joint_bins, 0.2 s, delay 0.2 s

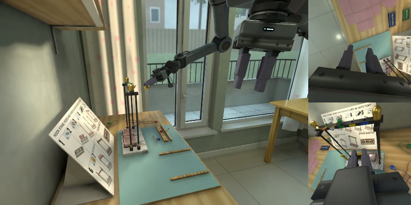R joints -35 17 16 104 -26 -1 23, 390 -345 304, 87 23 -43, 19 -97 -14, 13. L joints -17 -1 1 133 -3 -107 -123, 342 245 404, 16 0 -99, 81 -57 13, 34. Torso joints 771. Base. Camera 654 490 472, -33 -90 -30, -94 35 -2

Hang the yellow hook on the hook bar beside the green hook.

148 129 120 109 131 154 113 19 128 128 128 128 128 128 128 92 128 128 128 128
